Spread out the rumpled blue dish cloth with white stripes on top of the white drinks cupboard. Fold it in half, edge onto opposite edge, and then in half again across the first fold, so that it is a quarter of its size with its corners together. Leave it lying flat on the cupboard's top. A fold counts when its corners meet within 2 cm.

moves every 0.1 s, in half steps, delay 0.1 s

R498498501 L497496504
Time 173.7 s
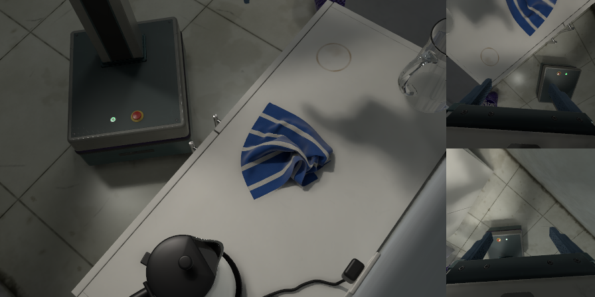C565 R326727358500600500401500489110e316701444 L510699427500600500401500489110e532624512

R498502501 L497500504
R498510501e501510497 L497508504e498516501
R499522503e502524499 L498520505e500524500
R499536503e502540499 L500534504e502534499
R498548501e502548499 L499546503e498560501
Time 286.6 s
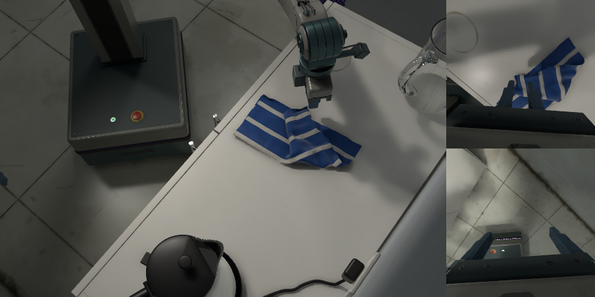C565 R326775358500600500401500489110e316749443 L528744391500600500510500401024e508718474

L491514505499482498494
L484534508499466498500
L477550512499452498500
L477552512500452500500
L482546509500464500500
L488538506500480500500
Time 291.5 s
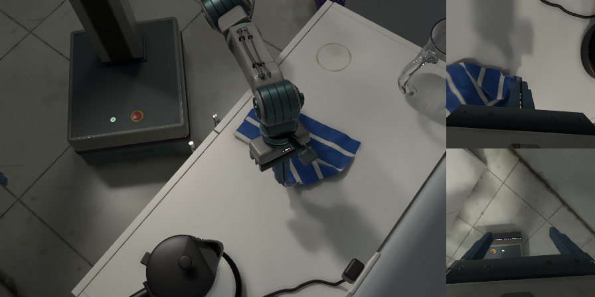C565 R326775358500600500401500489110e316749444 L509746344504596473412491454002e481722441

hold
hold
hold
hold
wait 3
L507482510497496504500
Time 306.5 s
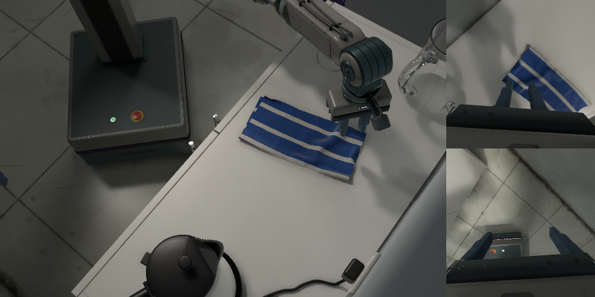C565 R326775358500600500401500489110e316749444 L547738367501600491401500488030e503707450

L515496481513574507500
L516496483513572507500
L511496487512560505500
L505494493508538503500
hold
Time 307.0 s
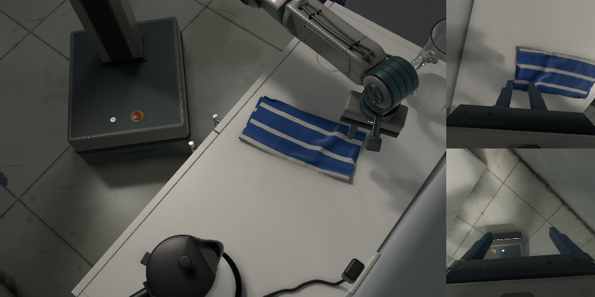C565 R326775358500600500401500489110e316749444 L551738363493600502407492537030e499692435

hold
L499496503
hold
hold
hold
R498508501e501510497 L497506504e499510498
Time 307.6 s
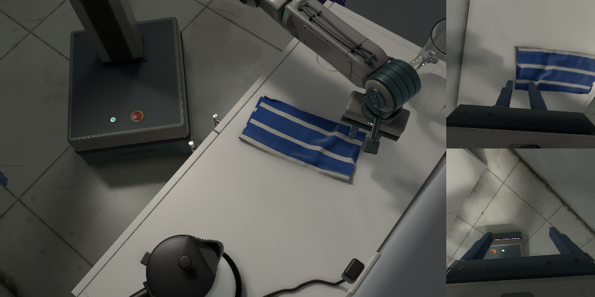C565 R326775358500600500401500489110e316749444 L551738363493600504409492541030e499688432

R499524503e501526497 L497522504e499526498
R499544503e501544497 L497542504e499544498
R498554501e501552497 L496552502e498550496
R498556501e501554497 L496554502e498552496
R498544501e501548497 L496544502e498546496
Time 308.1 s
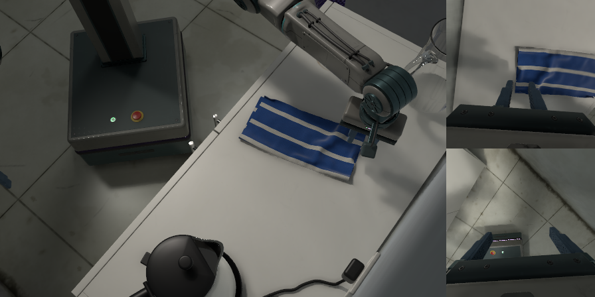C565 R326782358500600500401500489110e316755444 L551744363493600503409492541030e499695432

R499526503 L497524504
hold
R498500501
hold
hold
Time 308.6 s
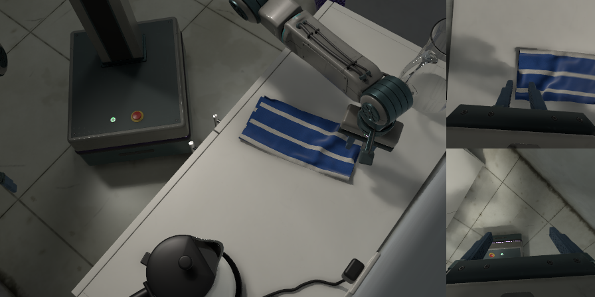C565 R326788358500600500401500489110e316761444 L551750363493600504409492541030e499701432

L496498502
hold
L496500502
L497512504
L496524505
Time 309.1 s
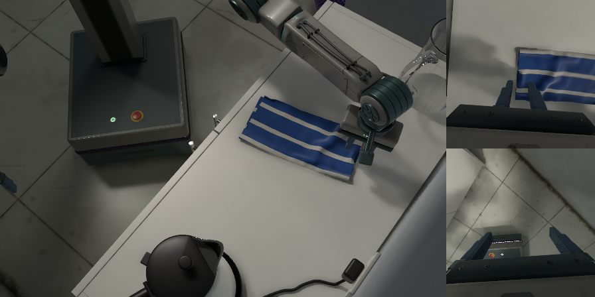C565 R326788358500600500401500489110e316761444 L551751363493600504409492541030e499701432

L496532505
L496534505498500501500
L497532504
L496528505
L497516504
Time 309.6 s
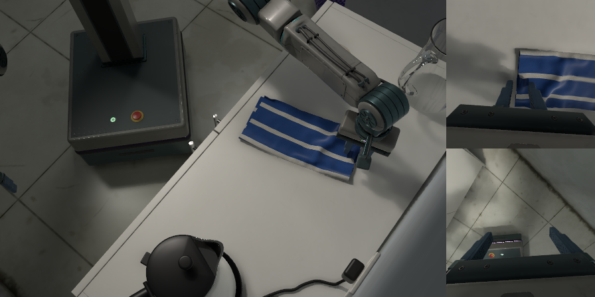C565 R326788358500600500401500489110e316761444 L551757363493600503409492541030e498703433

hold
hold
hold
L497502504500500500470
hold
hold
